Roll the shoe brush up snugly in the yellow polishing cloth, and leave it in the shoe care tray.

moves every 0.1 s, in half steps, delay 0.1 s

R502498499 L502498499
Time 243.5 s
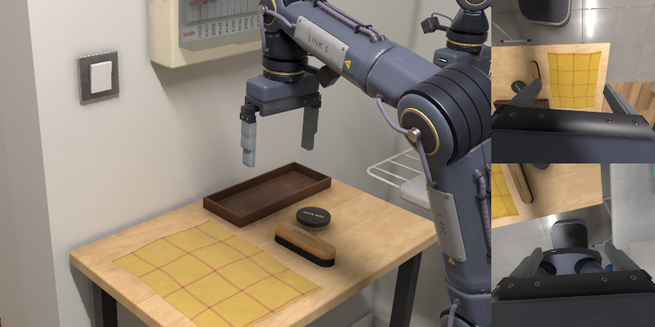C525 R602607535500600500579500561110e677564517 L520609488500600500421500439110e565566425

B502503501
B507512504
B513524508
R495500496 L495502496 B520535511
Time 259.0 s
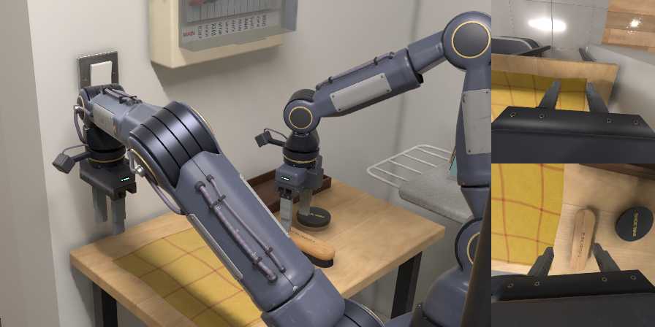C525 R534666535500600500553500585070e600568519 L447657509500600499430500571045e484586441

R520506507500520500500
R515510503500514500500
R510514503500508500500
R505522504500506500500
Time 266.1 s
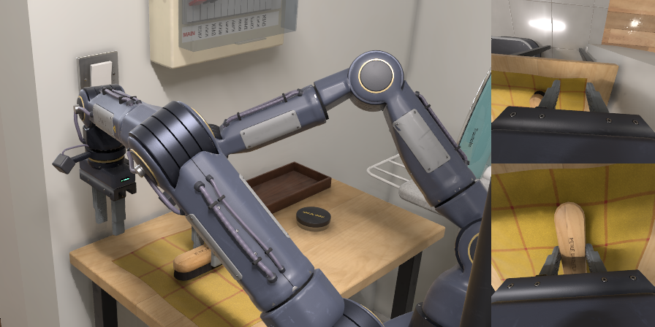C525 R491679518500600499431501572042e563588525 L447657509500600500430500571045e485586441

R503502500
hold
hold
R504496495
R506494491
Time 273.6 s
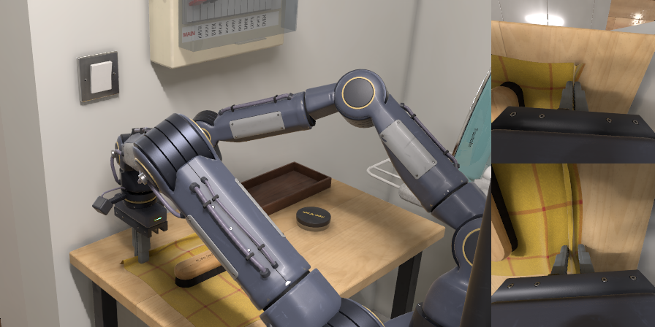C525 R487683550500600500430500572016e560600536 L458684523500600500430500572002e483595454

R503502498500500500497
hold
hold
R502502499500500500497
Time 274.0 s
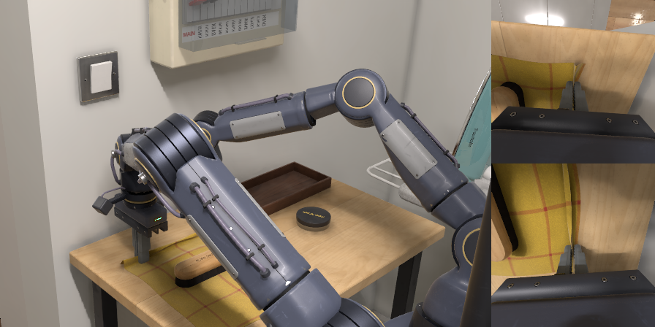C525 R487683550500600500430500572002e560600536 L458684523500600500430500572002e483595454

hold
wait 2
R503490498500500500504 L504490495
R503478498501500502500e507494502 L505476494501500502500
R505470496504500502500e513488500 L507468492504500505500
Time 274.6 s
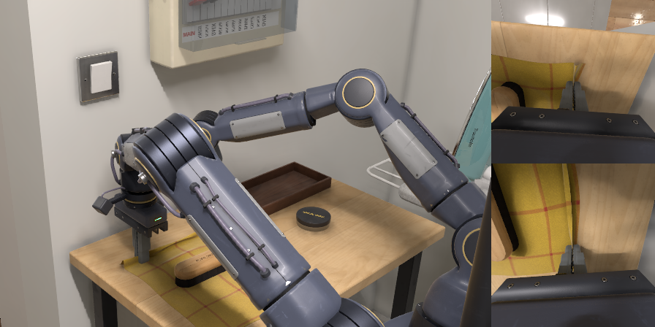C525 R487683550500600500430500572002e561599535 L459683523500600500430500572002e483595454

R508468497505500504500 L508468491504500505500
R510468493506500505500 L508468491506500505500
R510468490508500507500 L508464491508500507500
R510468487509500508500 L511464489509500508500
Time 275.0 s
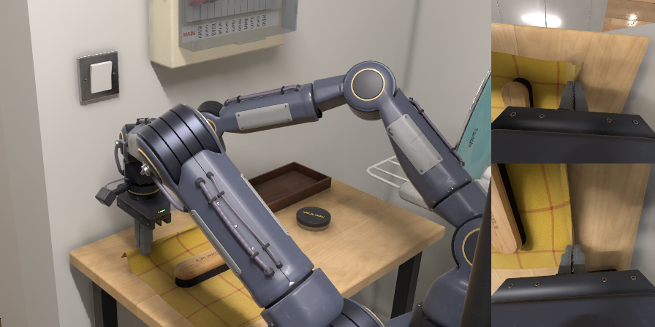C525 R488677549497600503430496572002e564595535 L460677521497600504430495572002e486589449

R512466486510500510500 L516464488510500510500
R513466485511500511500 L517468487511500511500
R515468483511500511500 L517470487511500511500
R518472484511500511500 L519472485511500511500
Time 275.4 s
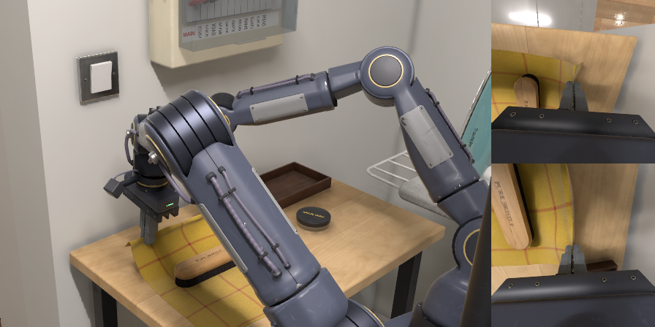C525 R490670546490599510431486571002e570587532 L463669519490599511431485571002e490582442

R519474483511500511500 L519474485511500511500
R521474481513500513500 L521476481511500511500
R521476479513500513500 L521478479511500511500
R523482477511500511500 L521484479513500513500
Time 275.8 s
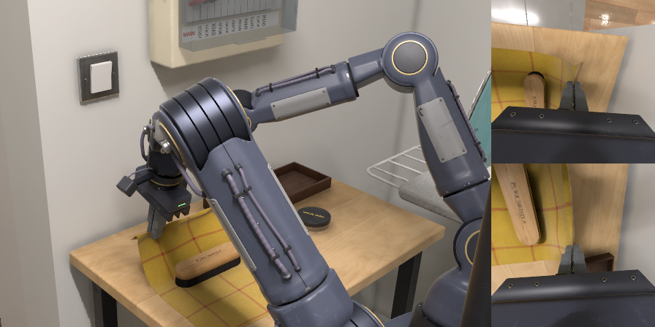C525 R494664543481596519433473569002e578579527 L466664515481596519433473569002e495575434

R523486477511500511500 L520490477513500513500
R526492475513500513500 L522494473511500511500
R529496473514500512500 L525494471513500510500
R530498470513500510500 L528496471514500512500
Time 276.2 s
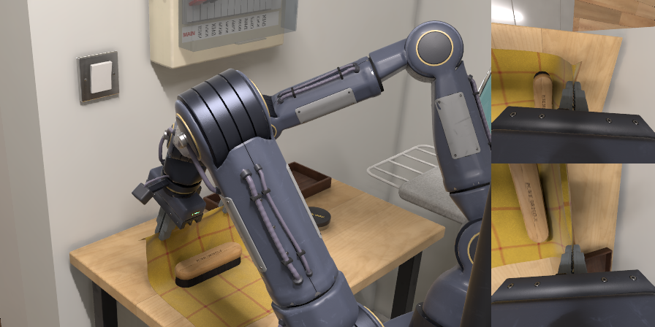C525 R499661538472592528436461566002e586573522 L471662510473592528436461566002e501570426

R530498470511500511500 L530498470513500513500
R528498474511500511500 L530498470511500514500
R525500476511500511500 L527498472511500511500
R523502477511500511500 L523502475511500511500
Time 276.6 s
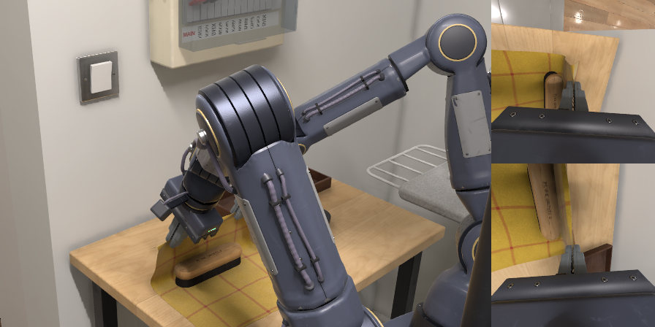C525 R505661532465586536440450562002e591568516 L476661504464586536440449562002e508567419

R521506479513500513500 L522506476511500511500
R519512483513500510500 L520512480511500511500
R518518481513500510500 L517516482511498511500
R516522485511500511500 L513520485511498511500
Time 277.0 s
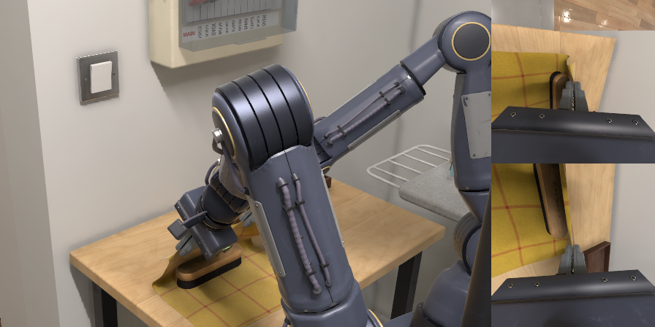C525 R509663527457579543445439557002e594566511 L481663499458579544445439557002e512565415

R516522488510500510500 L513522487510500510500
R513520490509500508500 L511522489510500510500
R510518493509502508500 L510520490510500510500
R510518493509502508500 L507518492509500508500
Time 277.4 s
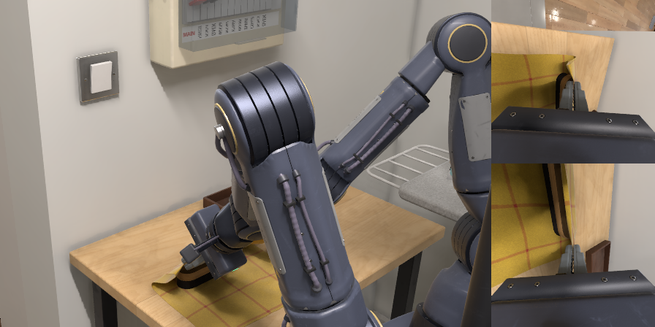C525 R512668525452573549449431552002e590566507 L484668497452572549450431552002e512565417

R508518494509500508500 L506518495508500507500
R506516495508500507500 L506518498506498508500
R506516498508500507500 L506516498506500508500
R506510498 L504508499
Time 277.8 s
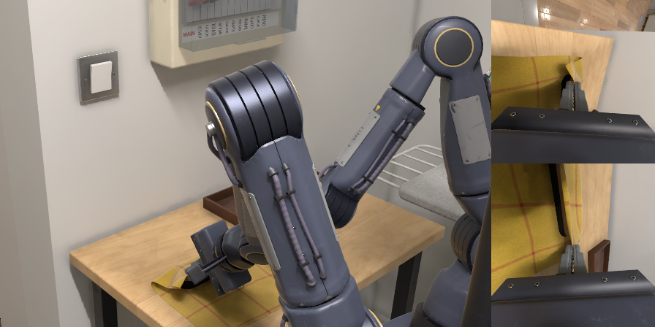C525 R513672523448567553453425548002e585567506 L485672495448567553454425548002e509567423

R503502498 L502502499504500502500
hold
L502498499
hold
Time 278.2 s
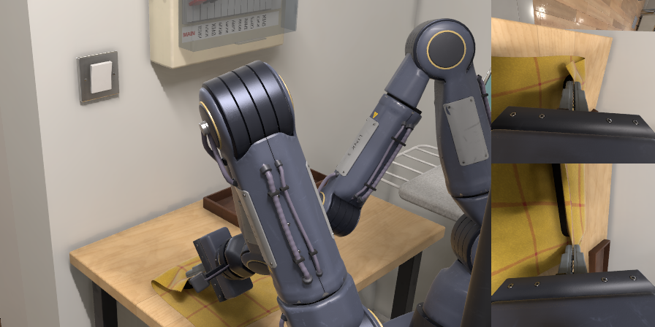C525 R513673523447565555455424546002e582568506 L485673496447564555455423546002e507568426

hold
R502498499500500500518 L502498499500500500518
hold
hold
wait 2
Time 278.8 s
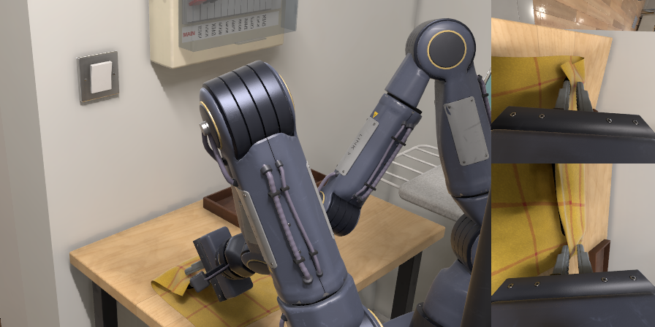C525 R513673523447565555455424546020e583568506 L485673495447564555455423546018e507567426

hold
hold
R505500496 L505500496
R510502493 L508502491
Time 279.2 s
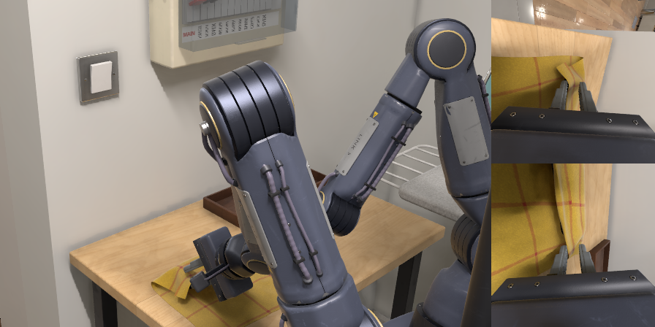C525 R513673523447565555455424546020e583568506 L485673495447564555455423546020e507567426

R511502489 L510500490
R510500487 L510498490
R513498487 L513496487
R516498488 L513496485
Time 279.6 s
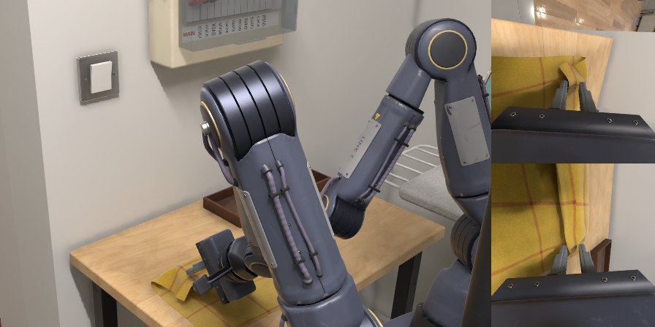C525 R515673521447565555455424546020e583568505 L487673494447564555455423546020e507567425

R516496485 L513494485
R517492482 L516492485
R517488482 L518490484
R518488484 L519488483
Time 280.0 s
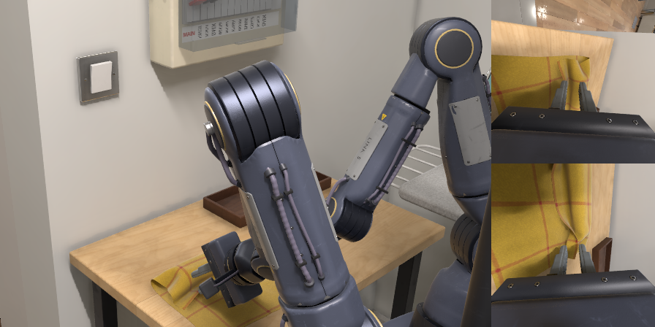C525 R518672518447565555455424546020e584567504 L489672491447564555455423546020e509566422

R513492490 L514492489
L506496495
hold
hold
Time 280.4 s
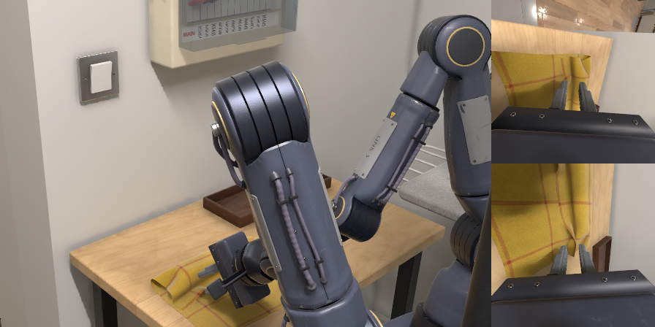C525 R521671516447565555455424546020e587566503 L492671488447564555455423546020e511565419

hold
R502490499496500495540 L493488488494500495540
R498482497490500490540 L485476477487500490540
R494476495486500488540 L482470473487500487540
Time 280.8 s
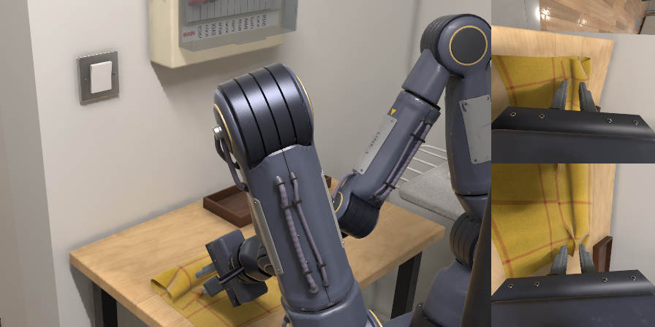C525 R520670516448567553453426548020e588565503 L491670487448567553453426548020e512565416

R489478499485500487540 L479470476487500487540
R487484500483500485534 L479474479487500487540
R484490499485500484500 L481478479486500488530
R479494499485500484500 L481482482485500487500
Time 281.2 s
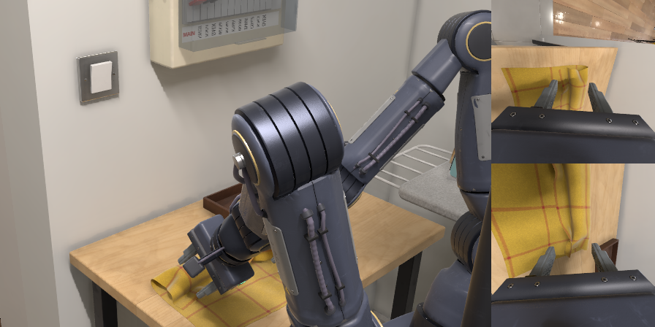C525 R518666516456578545446438556069e595564506 L486664482455577546446436555061e517565399

R473496501481500482500 L479484483485500487500
R467498500480500480500 L479486483486500485500
R462498499479500479500 L479486483485500487500
R460498500479500479500 L477484487485500487500
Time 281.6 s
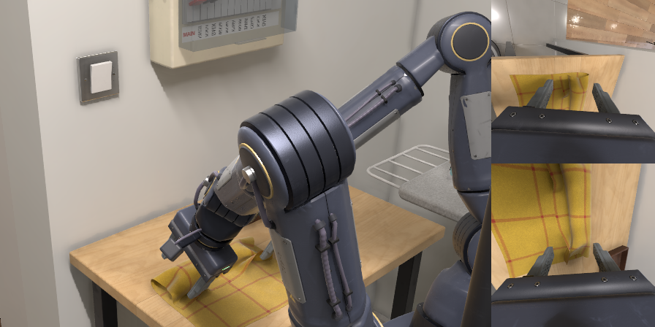C525 R511665516468589533438454564069e592566510 L481660478464585537440448561070e519565394

R456498501476500478500 L476482491483500485500
R459500499477500480500 L477484493485502484500
R462500499480500480500 L475486494485502484500
R469500499482498483500 L472488493483500485500
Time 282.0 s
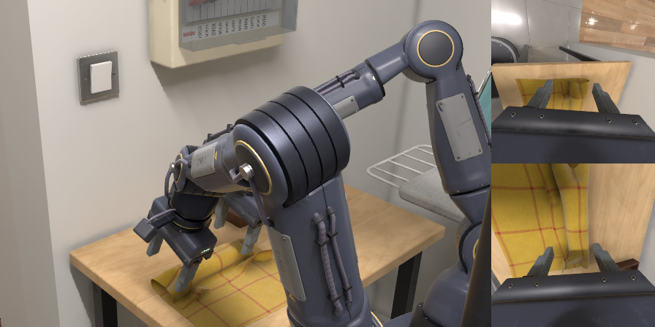C525 R501665516483597517433476570069e582572517 L476657476474593527435462566070e518565396

R475500497485498487500 L472488496483500485500
R482502499487500490500 L474488499483500485500
R484504499490500490500 L472488499483500485500
R487508500491500492500 L470490500483500485500
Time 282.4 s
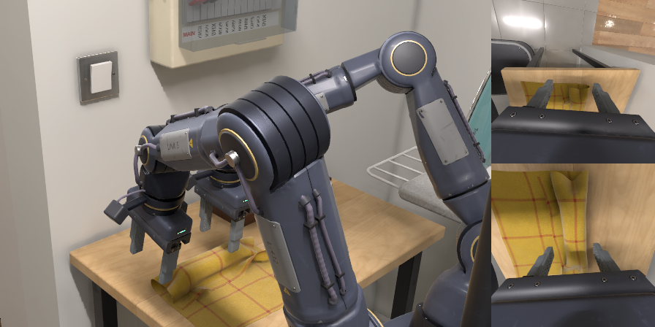C525 R496666516494600506430491571069e573578521 L469655476485598515432479570070e514565403

R489512499491500492500 L471492502483500485500
R490516500492500493500 L472494506483500485500
R493516498496500495500 L473496508485500484500
R498508497 L484496505490500490500
